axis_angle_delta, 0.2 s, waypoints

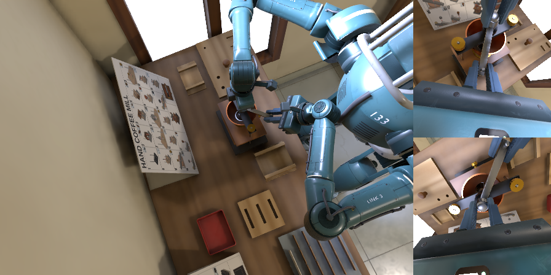R 393 -183 225, 0 0 -100, 16 99 0, 23. L 323 -119 196, 54 -47 -70, -66 -75 0, 16. Base. Camera 576 215 1241, -3 -31 -95, -93 37 -9

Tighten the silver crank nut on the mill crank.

right position: 0.0 0.0 0.0; rotation: 0.00 0.00 -1.00 17.7; gripper: 1.8
left position: 0.0 0.0 0.0; rotation: -0.05 0.27 -0.96 0.1
base: 0.0 0.0 0.0
